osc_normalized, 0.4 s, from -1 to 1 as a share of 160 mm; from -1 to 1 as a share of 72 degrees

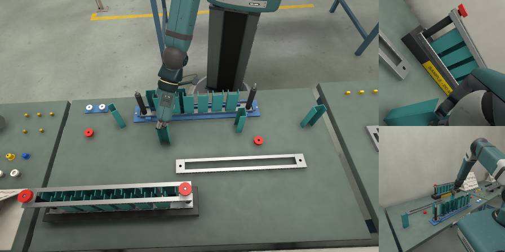R 716 -86 115, 12 -27 -96, 98 20 7, 0, tips 15 38 125, 16 53 126, 6 44 74. Base. Camera 1047 154 773, -47 -19 -86, -32 95 -4

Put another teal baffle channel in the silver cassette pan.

[0.001, 0.000, 0.073, 0.000, 0.000, 0.000, 1.00, 0.005, 0.017, 0.001, 0.007, -0.007, -0.003, 0.001, -0.001, -0.030, 0.000, 0.000, 0.000]
